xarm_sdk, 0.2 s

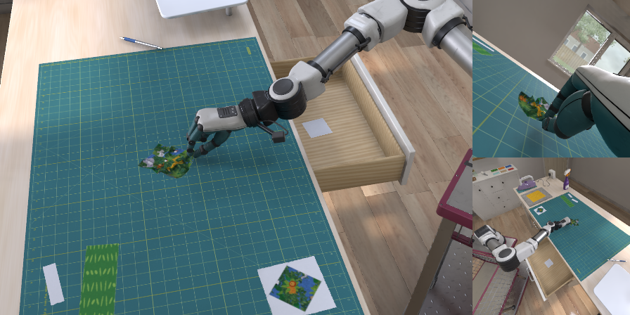R 592 -755 941, 40 -41 -82, 58 -58 58, 0, tips 15 40 124, 17 53 125, 6 45 63, -10 43 55. Camera 1279 -161 1832, -58 -40 -71, -56 83 -2
arm.set_servo_cartesian([591.8, -755.1, 940.6, 144.9, 0.2, 44.9])
arm.set_gripper_position(0)
arm.move_thumb(15.4, 40.1, 123.6)
arm.move_index(16.6, 53.5, 124.7)
arm.move_middle(6.4, 44.8, 63.1)
arm.move_ring(-10.1, 42.8, 55.4)

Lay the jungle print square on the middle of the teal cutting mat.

arm.set_servo_cartesian([590.2, -754.0, 939.4, 144.9, 0.2, 44.9])
arm.move_thumb(15.5, 46.1, 121.6)
arm.move_index(16.8, 47.7, 122.6)
arm.move_middle(6.3, 44.2, 63.4)
arm.move_ring(-10.0, 41.9, 56.1)
